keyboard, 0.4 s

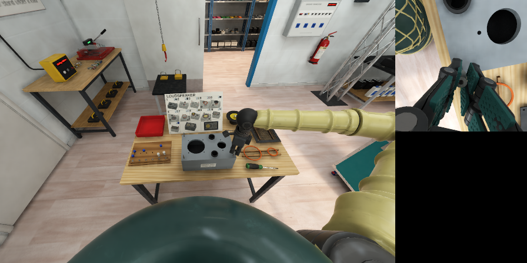R 203 596 399, 0 100 0, 43 0 90, 11. Base. Head -5 48. Camera 781, 0 74 67, 100 0 0

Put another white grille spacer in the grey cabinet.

> d1 f24 s1 x11
